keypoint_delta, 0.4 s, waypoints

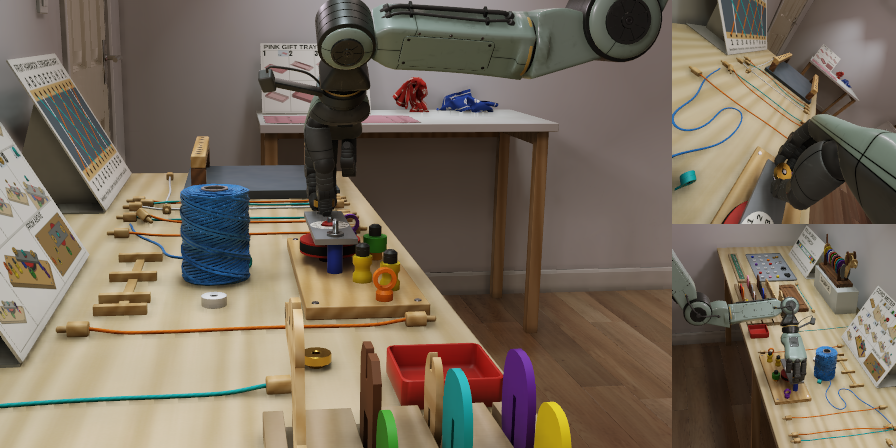R -15 235 1241, 1 100 -1, -8 1 100, 20, tips 19 37 149, 30 75 150, 8 77 148, -13 52 67. Camera 318, 0 21 98, 100 -1 0

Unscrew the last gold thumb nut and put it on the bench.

R501499501511500523485500482t503525492i498487496m500494498r500500500
